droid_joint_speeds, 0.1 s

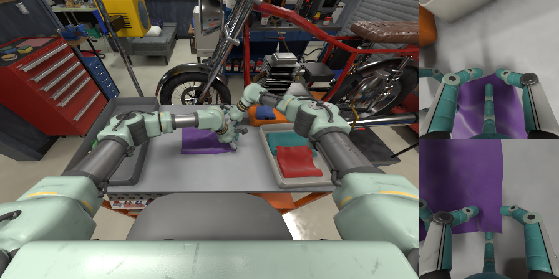R joints 78 18 -99 48 134 -69 67, 649 -87 909, 4 45 -89, 88 -44 -18, 47, tips 0 -31 147, 26 16 147, -28 16 147. L joints 71 9 -92 83 85 -62 109, 531 -123 911, 17 -46 -87, -96 -28 -4, 29, tips 0 23 146, 20 -11 147, -20 -11 147. Torso joints 458. Base. Head 0 52. Camera 103 -1 1486, 61 0 -79, 0 -100 0

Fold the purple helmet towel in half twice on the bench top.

[-0.03, -0.03, 0.02, -0.07, 0.00, -0.01, -0.04, 0.68, 0.000, 0.000, 0.000, 0.000, 0.000, 0.000, 0.000, 0.000, 0.000, -0.02, -0.01, 0.00, -0.02, -0.01, 0.01, -0.01, 0.80, 0.000, 0.000, 0.000, 0.000, 0.000, 0.000, 0.000, 0.000, 0.000, 0.000, 0.000, 0.000, 0.00, 0.00, 0.00]
